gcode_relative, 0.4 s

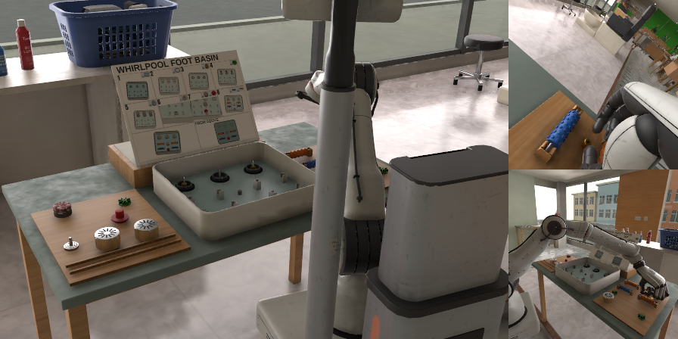R 731 -347 17, 2 -7 -100, 33 -94 8, 12, tips 25 43 155, 25 90 157, 9 62 105, -14 57 94, -30 55 85. Base. Camera -795 582 754, 84 -34 -42, -36 -93 2

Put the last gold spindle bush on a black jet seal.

G91 G1 X0.3 Y0.0 Z-2.5 A0.0 B0.0 C0.0 S11.9
